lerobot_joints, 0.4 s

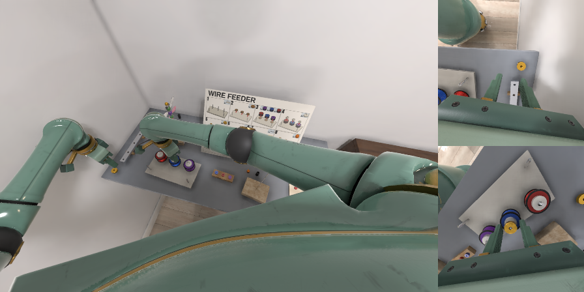R joints 56 -16 -70 47 76 -103 150, 449 101 74, 0 0 -100, 87 50 0, 36. L joints 35 39 -32 83 86 -116 18, 477 350 91, 0 0 -100, 64 77 0, 38. Torso joints 418. Base. Head -15 58. Camera 108 -18 640, 51 -14 -85, -26 -97 0
{"right_j1.pos": 56.3, "right_j2.pos": -15.7, "right_j3.pos": -70.0, "right_j4.pos": 47.0, "right_j5.pos": 75.9, "right_j6.pos": -102.8, "right_j7.pos": 150.2, "right_grip.pos": 33, "left_j1.pos": 35.4, "left_j2.pos": 38.7, "left_j3.pos": -31.8, "left_j4.pos": 82.9, "left_j5.pos": 85.8, "left_j6.pos": -116.4, "left_j7.pos": 18.4, "left_grip.pos": 34, "t1.pos": 418.0, "forward.pos": 0.0, "left.pos": 0.0, "turn_left.pos": 0.0, "pan.pos": -15.0, "tilt.pos": 58.0}

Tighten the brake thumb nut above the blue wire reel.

{"right_j1.pos": 56.8, "right_j2.pos": -15.5, "right_j3.pos": -71.3, "right_j4.pos": 47.1, "right_j5.pos": 76.9, "right_j6.pos": -102.2, "right_j7.pos": 116.8, "right_grip.pos": 33, "left_j1.pos": 35.4, "left_j2.pos": 38.7, "left_j3.pos": -31.8, "left_j4.pos": 82.9, "left_j5.pos": 85.8, "left_j6.pos": -116.4, "left_j7.pos": 18.4, "left_grip.pos": 34, "t1.pos": 417.9, "forward.pos": 0.0, "left.pos": 0.0, "turn_left.pos": 0.0, "pan.pos": -14.9, "tilt.pos": 58.0}
